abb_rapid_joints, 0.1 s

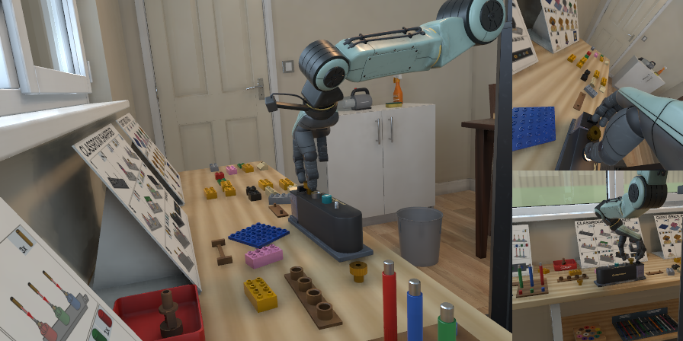R joints 6 10 76 -35 -97 107, 487 -167 115, 0 0 -100, -41 -91 0, 44, tips 19 24 149, 31 88 150, 8 88 150, -13 49 80. Torso joints 808. Base. Camera 955 542 325, -42 -88 -21, -89 45 -9
MoveAbsJ [6.1,9.7,76.1,-35.2,-97.4,106.9], vmax, fine, tool0;
g_MoveTo 44.2;
Set_thumb [19.1,24.4,149.0];
Set_index [30.7,87.7,150.3];
Set_middle [8.2,87.6,149.8];
Set_ring [-13.4,48.7,79.9];
Set_torso [807.7];
Set_base [0.0,0.0,0.0];

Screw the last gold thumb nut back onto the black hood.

MoveAbsJ [5.8,8.1,80.8,-36.0,-97.9,102.1], vmax, fine, tool0;
g_MoveTo 43.9;
Set_thumb [19.1,24.5,149.0];
Set_index [30.6,87.6,150.3];
Set_middle [8.2,87.4,149.7];
Set_ring [-13.4,48.7,79.2];
